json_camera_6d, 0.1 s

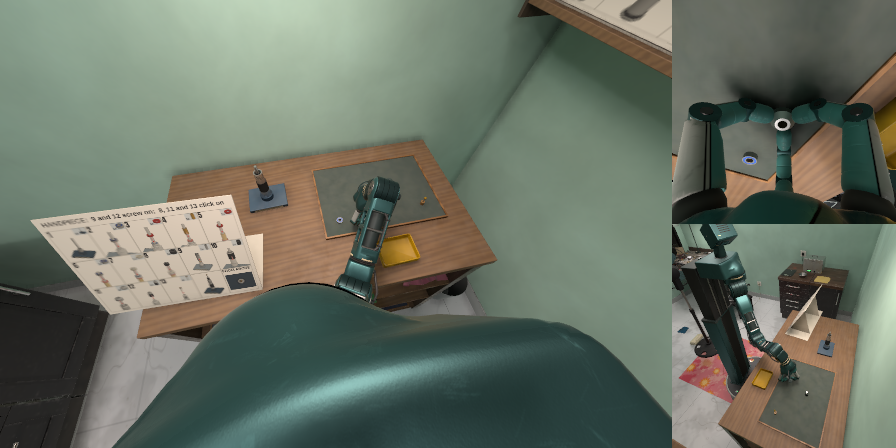R 103 -20 788, 0 51 86, 21 84 -50, 23, tips 0 -21 136, 16 9 137, -16 9 137. Base. Camera 1494, 0 -52 -86
{"arm": {"position": [0.103, -0.020, 0.788], "rotation": [0.978, -0.181, 0.108, 0.210, 0.838, -0.503], "gripper": 0.023, "thumb": [0.000, -0.021, 0.136], "index": [0.016, 0.009, 0.137], "middle": [-0.016, 0.009, 0.137]}, "base": [0.000, 0.000, 0.000]}

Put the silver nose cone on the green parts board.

{"arm": {"position": [0.103, -0.020, 0.788], "rotation": [0.978, -0.181, 0.108, 0.210, 0.838, -0.503], "gripper": 0.028, "thumb": [0.000, -0.025, 0.136], "index": [0.019, 0.011, 0.137], "middle": [-0.019, 0.011, 0.137]}, "base": [0.000, 0.000, 0.000]}
